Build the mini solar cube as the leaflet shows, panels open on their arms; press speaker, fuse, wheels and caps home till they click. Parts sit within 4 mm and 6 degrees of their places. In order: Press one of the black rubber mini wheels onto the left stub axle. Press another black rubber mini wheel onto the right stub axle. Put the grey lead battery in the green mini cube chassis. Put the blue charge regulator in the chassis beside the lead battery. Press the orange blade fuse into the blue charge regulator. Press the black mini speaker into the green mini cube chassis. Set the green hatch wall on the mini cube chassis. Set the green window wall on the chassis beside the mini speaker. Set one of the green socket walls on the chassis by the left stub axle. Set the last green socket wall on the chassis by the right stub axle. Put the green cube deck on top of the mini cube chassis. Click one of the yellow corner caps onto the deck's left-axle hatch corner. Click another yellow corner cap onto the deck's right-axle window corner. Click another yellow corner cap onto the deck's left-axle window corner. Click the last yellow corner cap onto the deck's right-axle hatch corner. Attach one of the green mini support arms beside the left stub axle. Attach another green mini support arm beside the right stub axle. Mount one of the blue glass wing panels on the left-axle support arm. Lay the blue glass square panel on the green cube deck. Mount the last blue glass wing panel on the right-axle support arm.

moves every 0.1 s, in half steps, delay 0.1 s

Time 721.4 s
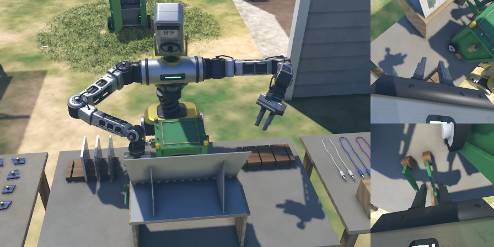C537 R448807552504595469599500511030e382742600 L575752577462586467434500575030e609727662

hold
R500500500
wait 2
R498518501
R498536501499502503500
R498544501
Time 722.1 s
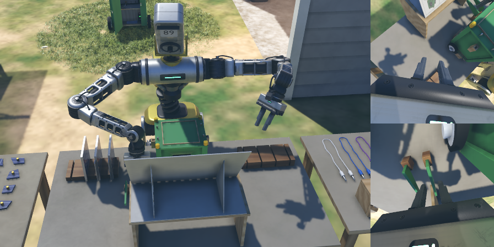C537 R448808552504595468599500511030e382743600 L575752577462586467434500575030e609727662

R500540500
R499534503
R501524502
R500512500
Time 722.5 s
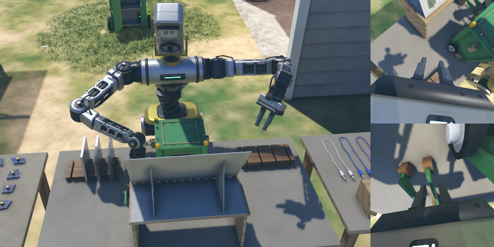C537 R448817553502595468599501510030e383747600 L575752577462586467434500575030e609727662

hold
hold
R500500500500500500470
hold
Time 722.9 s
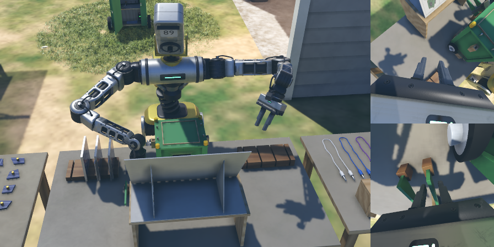C537 R448818553502595468599501510030e383748600 L575752577462586467434500575030e609727662

hold
hold
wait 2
R500476500
R502450499
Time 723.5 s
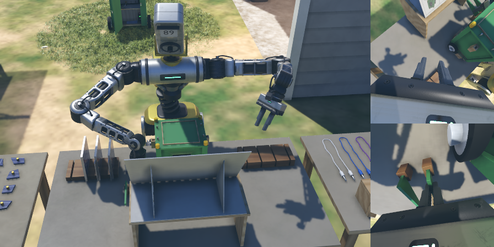C537 R448818553502595468599501510007e383748600 L575752577462586467434500575030e609727662

R501426502500498500500
R502410506
R499394513503492501500e483448507
R496384519503488501500
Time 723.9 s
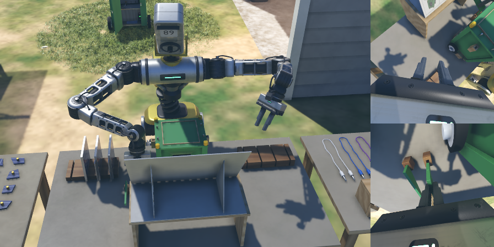C537 R448804553503595468599501511007e381742601 L575752577462586467434500575030e609727662

R504378527504482502500
R515378533505478504500
R533388538505472504500
R547398541505468504500
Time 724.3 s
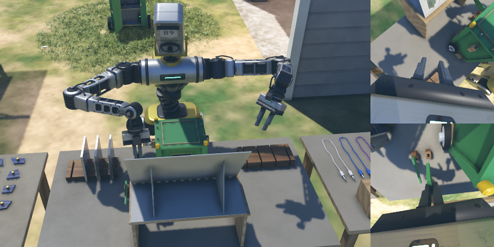C537 R449778559506596471597501523007e379731602 L575752577462586467434500575030e609727662

R560414542507464503500e538450481
R569428540506462501500
R580438542504460499500
R588444544504458499500
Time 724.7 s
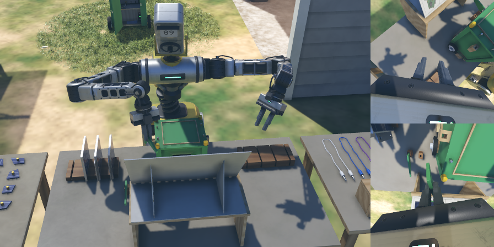C537 R461758568511597477588502548007e387721598 L575752577462586467434500575030e609727662

R589446546504456499500
R588448544502456499500
R587450542501458497500
R587452542502458496500
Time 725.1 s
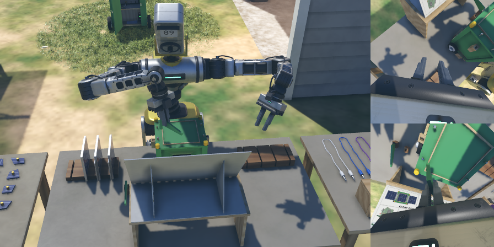C537 R480746577517597484568500574007e402714593 L575752577462586467434500575030e609727662

R587450542502456496500e574470495
R585448543499456496500
R586446545498458494500
R586448545498458494500
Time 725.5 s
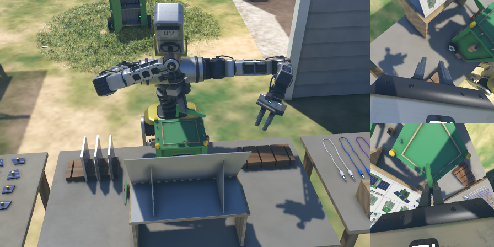C537 R499735587524597492540498592007e419708592 L575752577462586467434500575030e609727662

R588460544497458492500
R586476541497458492500
R575500531497464492500
R562526520497470492500
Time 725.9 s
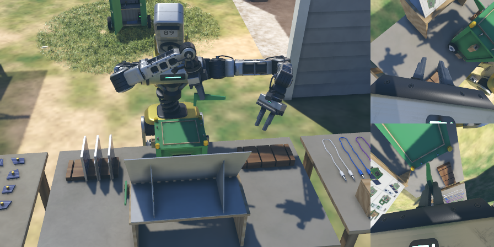C537 R518727596529596499509498600007e436705594 L575752577462586467434500575030e609727662

R546558510498478494500e520532491
R530586501499484496500e506544484
R515606494e491556480
R505614489499498498500
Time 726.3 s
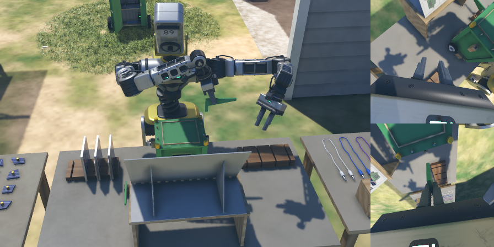C537 R528738599533594503491500600007e443711592 L575752577462586467434500575030e609727662

R499604488
R497586492
R498560497
R501538497500498500500
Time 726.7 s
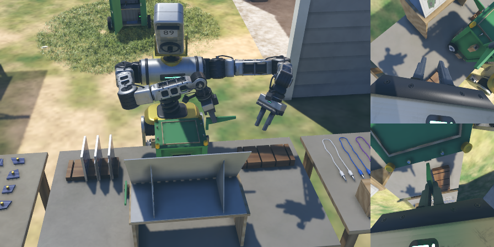C537 R529758597534594503490500600007e440724589 L575752577462586467434500575030e609727662

R502520499
R500508500
R500502500
hold
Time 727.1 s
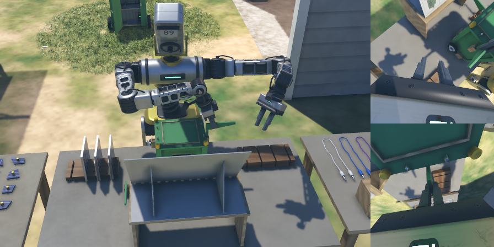C537 R529766597534594503489500599007e440727588 L575752577462586467434500575030e609727662

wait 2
R500500500500502500500
R497502499501502502500
R497506499
R500508500
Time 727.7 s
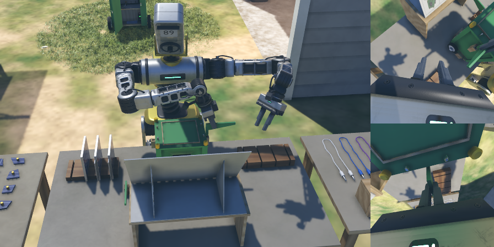C537 R529766597534594503490500600007e440727588 L575752577462586467434500575030e609727662

R500510500
R500510500
R500510500
R500508500
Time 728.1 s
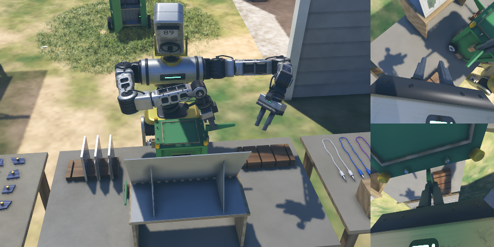C537 R529768597533594504490500600007e440728588 L575752577462586467434500575030e609727662

hold
hold
hold
R500512500
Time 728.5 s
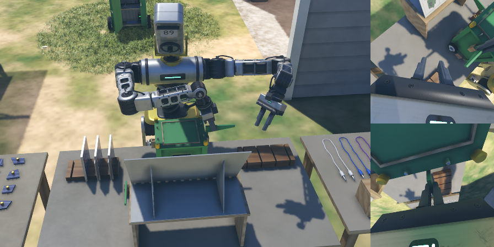C537 R529769597533594504490500600007e440728588 L575752577462586467434500575030e609727662

R500522500
R500526500
R502524499
R500520500
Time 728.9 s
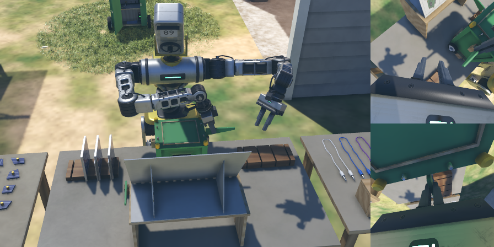C537 R529774597533594504490500600007e440731588 L575752577462586467434500575030e609727662

R500516500
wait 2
R500502500
hold
R500502500500500500514
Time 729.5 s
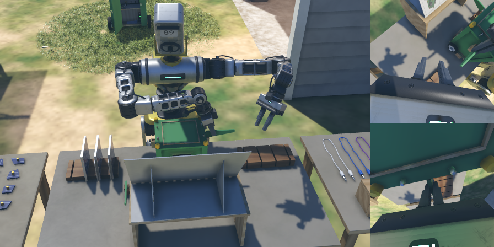C537 R529776597533594503490500600007e439732587 L575752577462586467434500575030e609727662

R500502500502500499513
hold
hold
R500494500e503488501 L500500500503500501500
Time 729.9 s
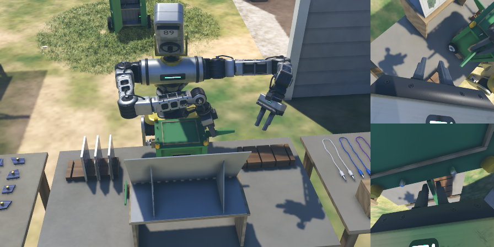C537 R529776597534594504490499600020e439733587 L575752577462586467434500575030e609727662

R500474500 L498500501508500509500
R497454499 L496500505517502518500
R488444493498496501500 L493500507527504525500
R475442485497492502500 L493498507532504529500
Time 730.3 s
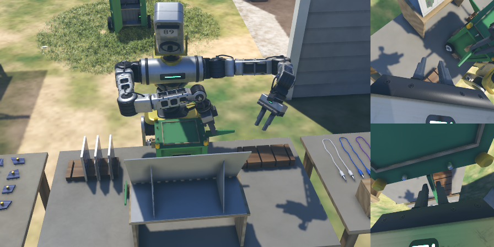C537 R529771597534594504490499600020e439729588 L575752577456586473435491575030e609726660

R451448471495486503500 L493498507532504526500
R428458455493478505500 L495498506527504522500
R411468444489470505500 L496498505520502515500
R403478443488466508510 L498500504514502510500
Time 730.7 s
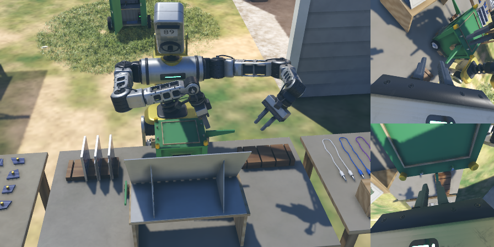C537 R519760591531595504479503598020e431725587 L573751579439579493442462572030e607725653

R400484445488462508500e427496504
R401492447488460508500e430498507 L500500500
R401496451490458510500e434504509
R403502457490456510500e437508511
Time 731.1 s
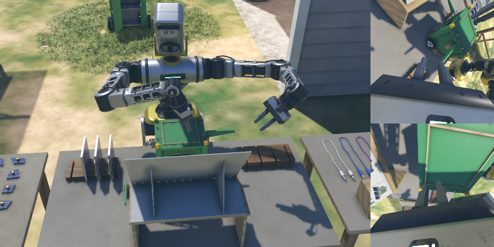C537 R497756578526597503453510588020e415724588 L573751579436577499444455570030e606725650

R404508462491454508500e437510514
R401514466491454508500
R403516467491454508500
R405520468492452510500
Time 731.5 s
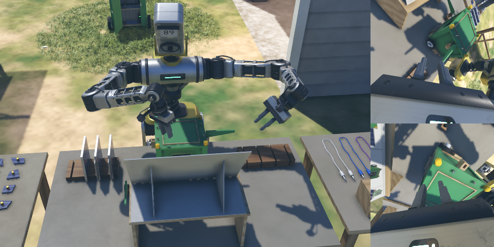C537 R476758570519598504426512566030e401727590 L573751579436577498444455570030e606725650

R410532467492452510500
R414546467492454510500
R417564467494456509500
R421580469496460508500e458528524
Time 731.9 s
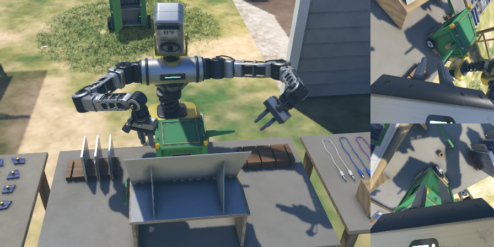C537 R456765563511599503407509536030e390731595 L573751579436577498444455570030e606725650

R430594472497464507500e464530522 Le500502500
R441600475497466507500
R453604477497470507500
R461604478499476506500
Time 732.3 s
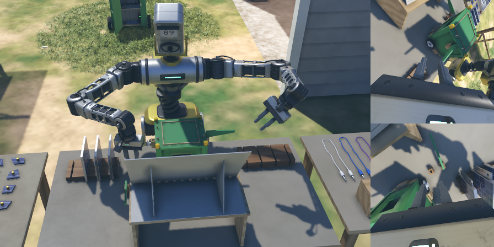C537 R441784556505600503400504509030e383739599 L573751579436577498444455570030e606725650

R470590481498482504500
R478570486499484503500
R486546490498490501500
R493528493498494501500
